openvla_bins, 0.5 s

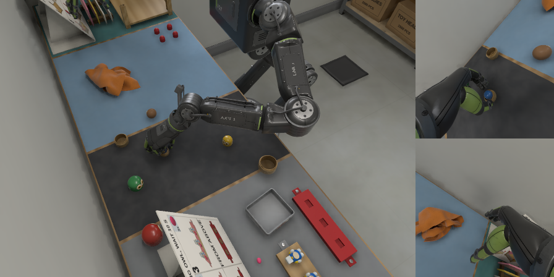R -424 -464 1053, 1 56 83, -89 38 -24, 96, tips 15 -12 123, 21 106 124, 4 106 125, -13 107 122, -28 104 102. L -150 29 964, 1 56 83, 98 -18 11, 33, tips 15 -23 124, 24 -70 126, 6 -71 125, -10 -41 59, -22 -40 55. Base. Camera 851, -1 -56 -83

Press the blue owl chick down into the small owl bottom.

128 128 128 128 128 128 255 128 128 128 128 128 128 128 128 128 128 128 128 128 128 128 128 123 120 128 128 128 88 128 128 128 128 128 128 128 128 128 128 128 130 128 128 129 128 128 128
